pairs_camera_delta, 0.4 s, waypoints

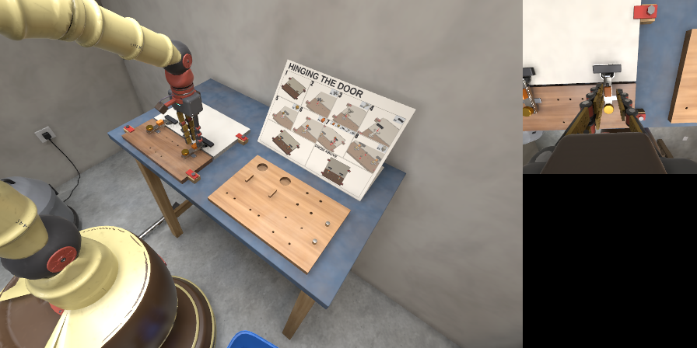R -226 -119 871, -2 65 76, 78 48 -40, 27. Base. Camera 642, 2 -65 -76

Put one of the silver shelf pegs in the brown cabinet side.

position x=+102 y=+51 z=-53 rotation rx=-0.1 ry=-0.1 rz=+0.5 grip=+3
